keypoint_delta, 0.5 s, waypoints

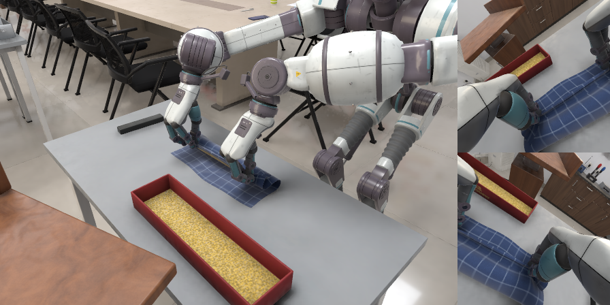R -117 530 879, 18 97 16, -73 25 -64, 0, tips 21 49 154, 29 64 155, 6 61 154. L 34 529 717, 18 97 16, 73 -24 63, 0, tips 21 -49 153, 34 -61 155, 6 -59 154. Base. Camera 1363, -1 55 84, 100 2 0

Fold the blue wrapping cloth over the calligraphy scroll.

R498507498t504530487i499477490m501493496 L497507497t504471488i494519492m501508495 B500500500
